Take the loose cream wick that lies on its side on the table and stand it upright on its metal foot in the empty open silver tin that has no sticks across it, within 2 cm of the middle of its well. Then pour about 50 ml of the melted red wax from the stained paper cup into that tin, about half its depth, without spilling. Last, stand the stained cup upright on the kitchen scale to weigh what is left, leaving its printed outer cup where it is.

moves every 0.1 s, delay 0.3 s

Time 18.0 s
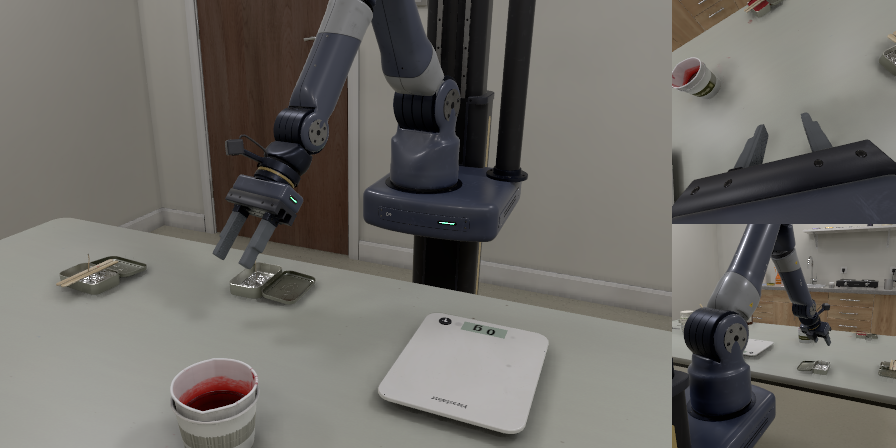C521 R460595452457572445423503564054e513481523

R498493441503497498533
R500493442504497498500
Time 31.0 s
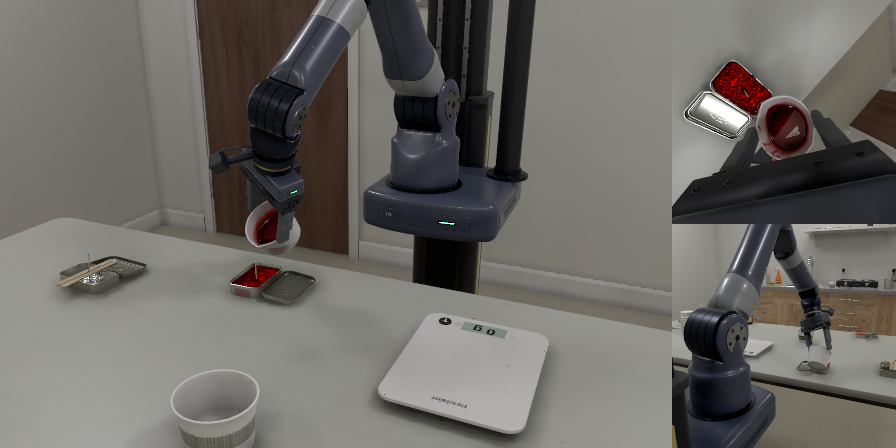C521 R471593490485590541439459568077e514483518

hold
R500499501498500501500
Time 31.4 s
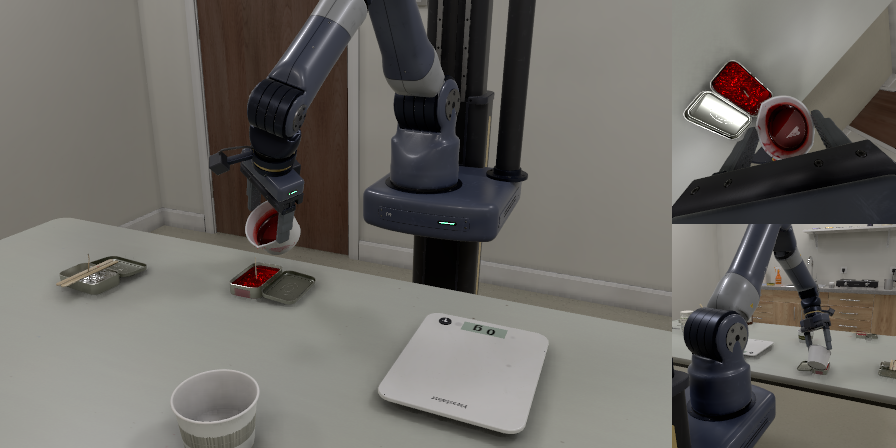C521 R471593490485590541439458568077e514483518

R501495502490500505500
R501494503486500506500
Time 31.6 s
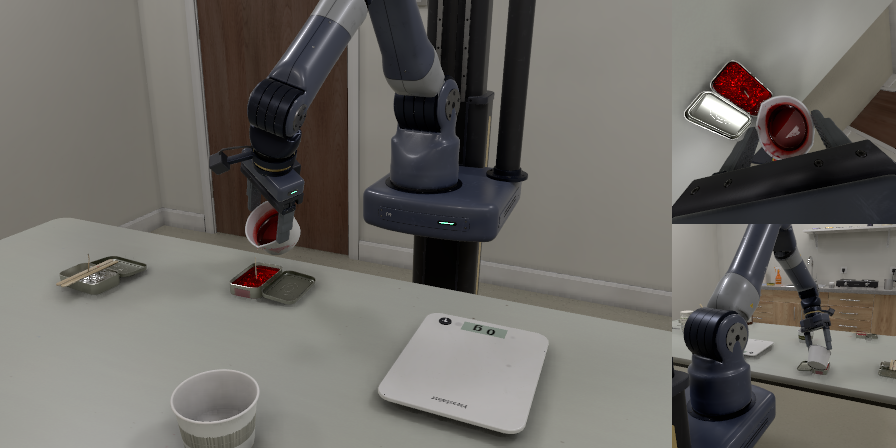C521 R471593490484590540440459568077e515483519

R501493503484500507500
R501492503483500507500
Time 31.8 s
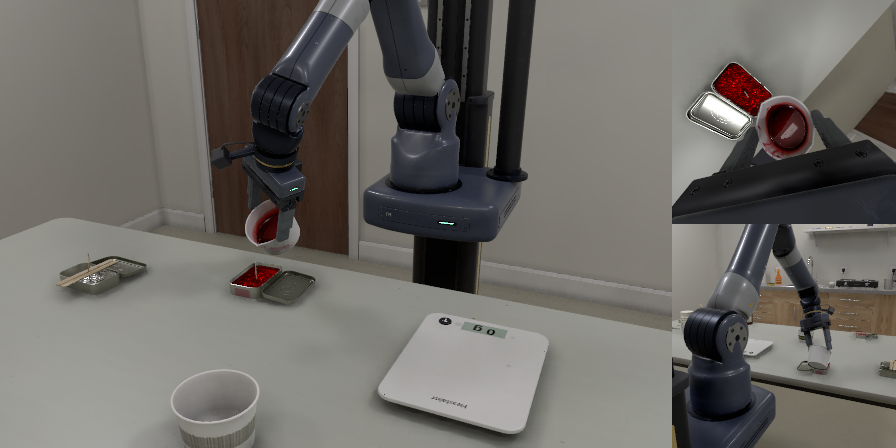C521 R471593491482592536440461570077e516481521

R502491502483500507500
R503491501482500507500
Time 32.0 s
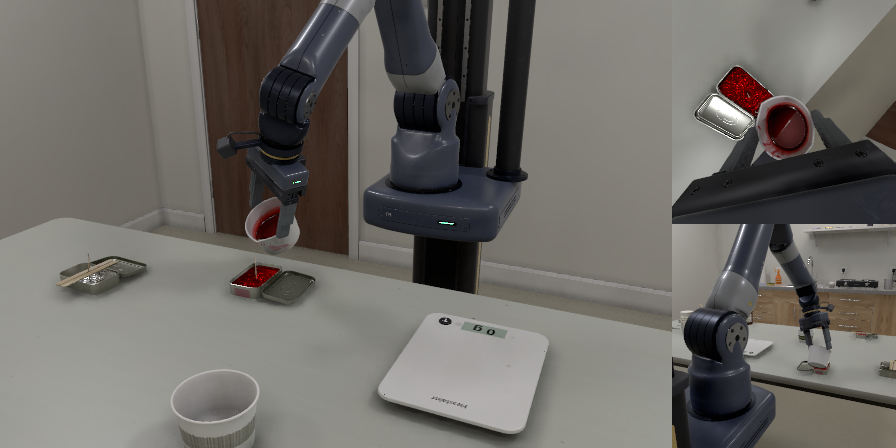C521 R471592491478594526442466574077e518478526

R506492497483499507500
R516495484486497506500
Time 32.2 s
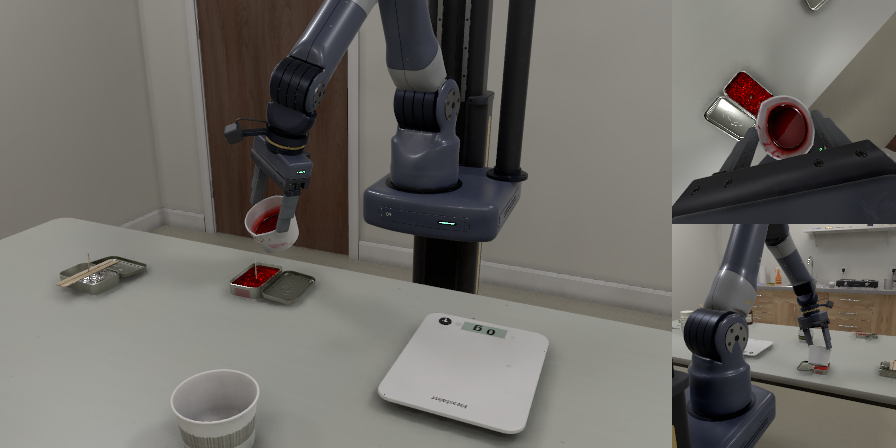C521 R471590492473595514444472578077e522474531

R527498469489496504500
R533500460493495502500
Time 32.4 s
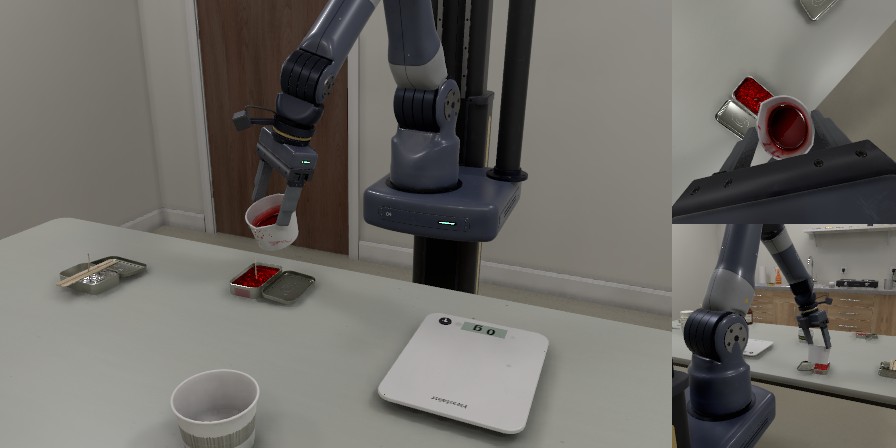C521 R472588492468595501445480581077e525471537

R534502458495494501500
R534503458496494501500
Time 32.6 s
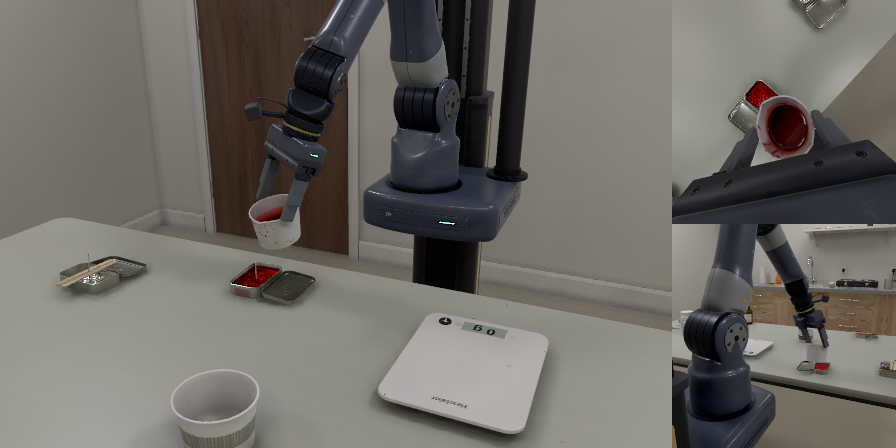C521 R475587489464593490444487582077e528469540

R534503458496494501500
R535503457496494500500
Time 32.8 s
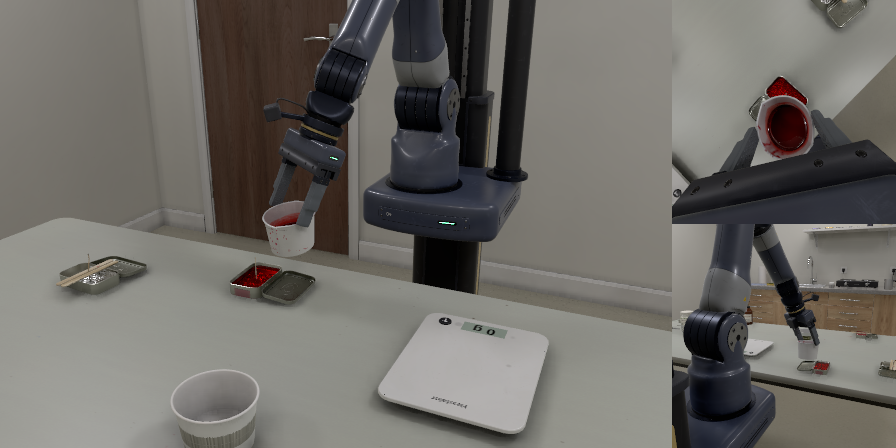C521 R482587480462591484441490580077e531469538

R534502458496494500500
R534503458496494501500
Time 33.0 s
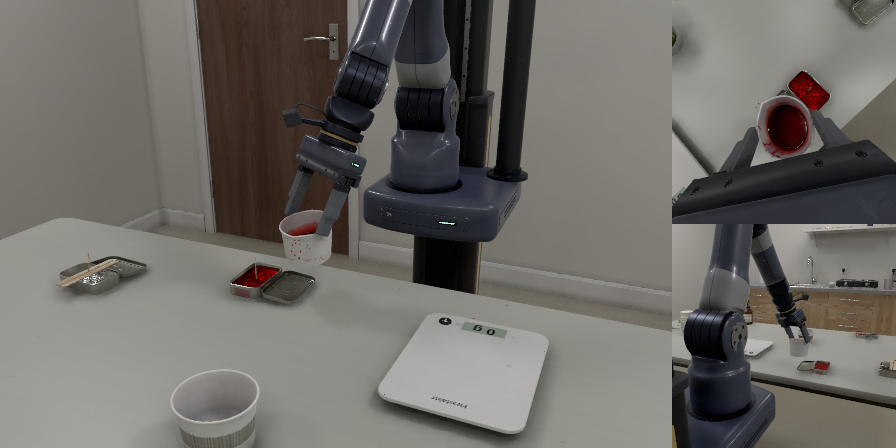C521 R490588471462590479438492578077e533470534

R534503458496494501500
R533502459497494500500
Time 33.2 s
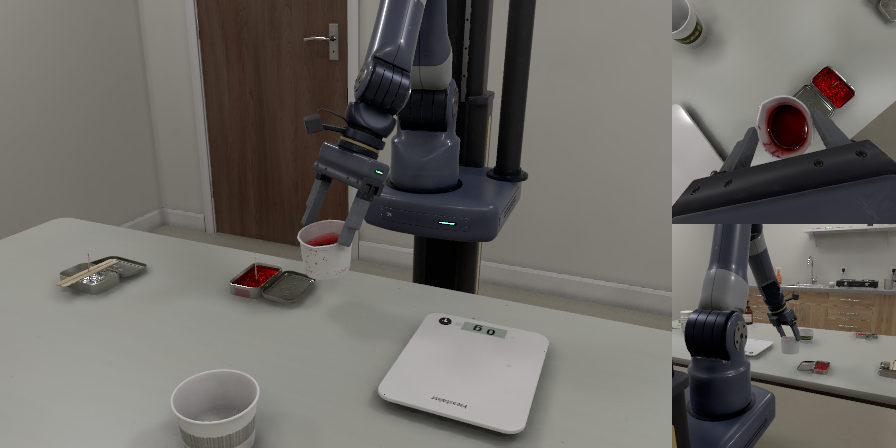C521 R498588461463589475435494575077e535472529

R534502458497494500500
R534502458496494501500
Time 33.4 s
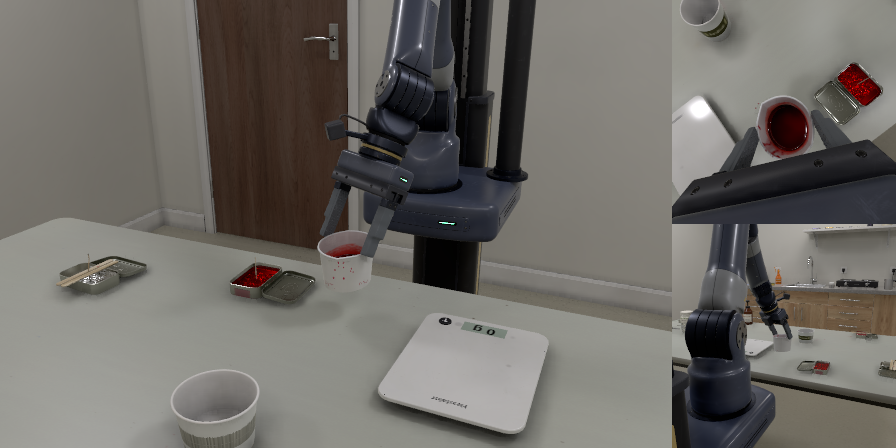C521 R506589452463588471431496573077e538474524

R534502459496495501500
R532503461497496500500
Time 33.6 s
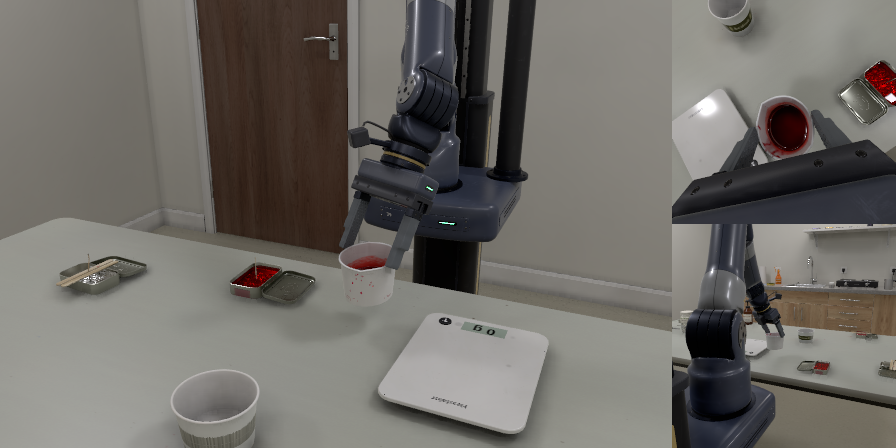C521 R513590443464588467428497570077e541476519

R529505464497497500500
R526505467
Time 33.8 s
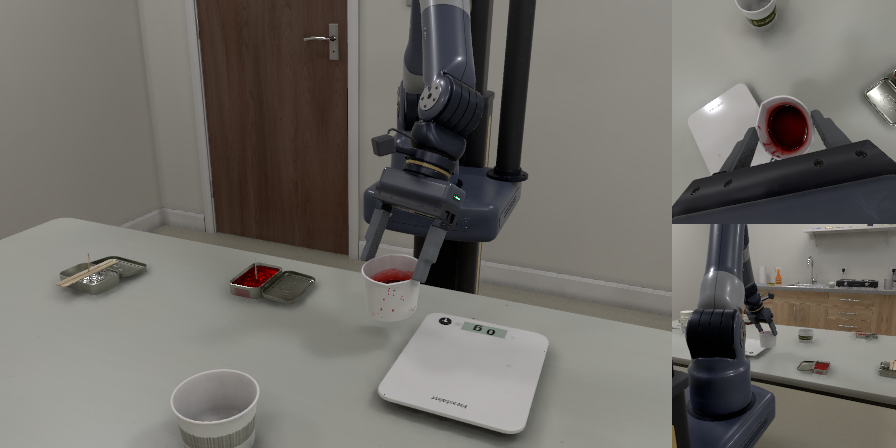C521 R521590433465586464425498566077e544479514

R523505471499499500500
R517506478
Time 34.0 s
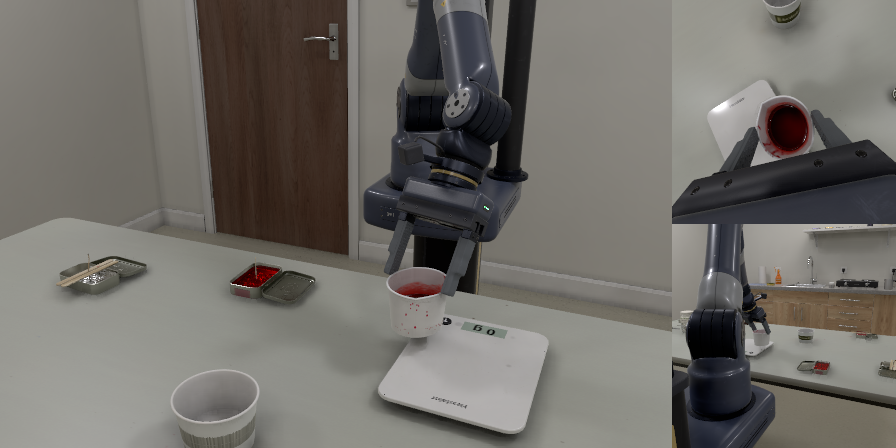C521 R529591425466586461423499564077e547483509

R511508486
R505508493
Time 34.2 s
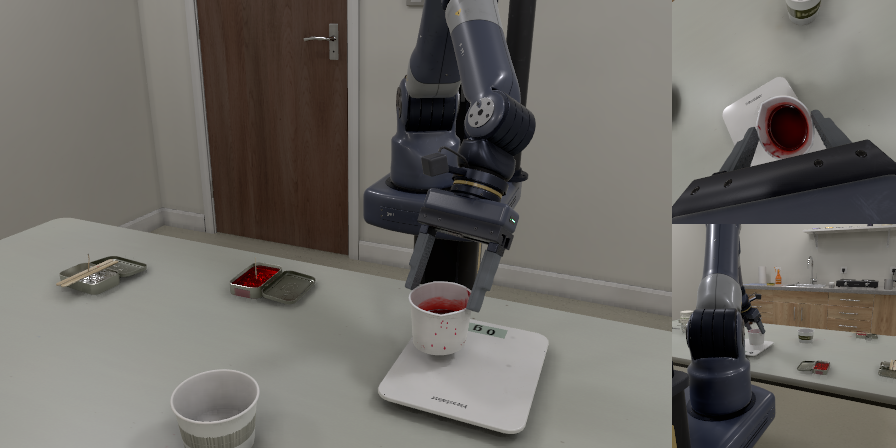C521 R535593417466585459423500563077e550487505

R501507498500500500533
R500504500
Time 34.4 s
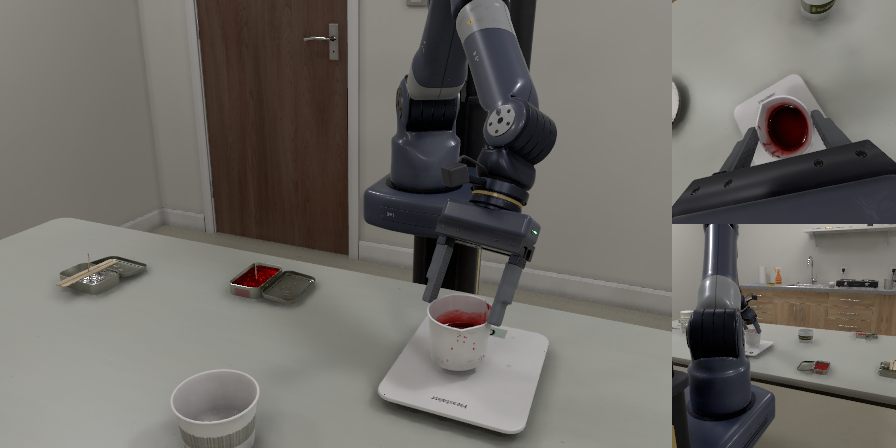C521 R539594412467585459422500563077e552490501

R500501501
hold
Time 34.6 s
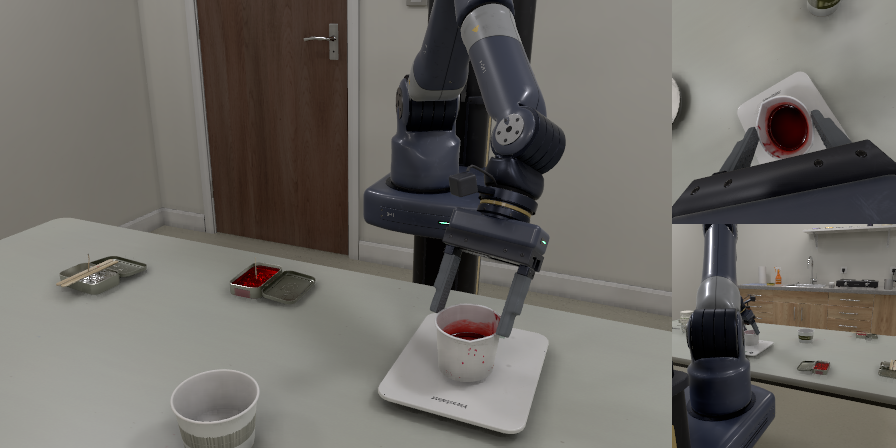C521 R540596410467585459422500563077e553492499

hold
R499499501
